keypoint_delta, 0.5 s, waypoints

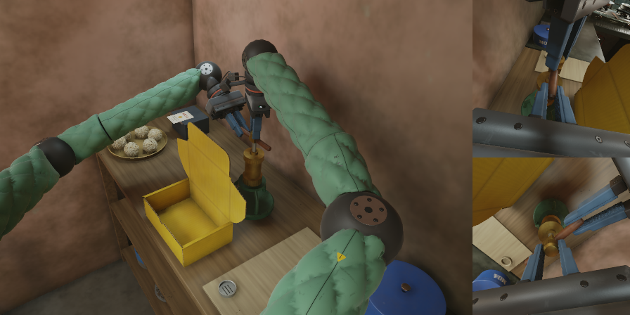R 66 534 847, 0 100 0, -14 0 99, 25. L 34 562 891, 52 50 -69, -80 0 -60, 13. Base. Camera 804, 2 59 80, 100 -3 0

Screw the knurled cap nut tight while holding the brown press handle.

R501500500478501531521501468 L499498501509502509489502494 B500500500
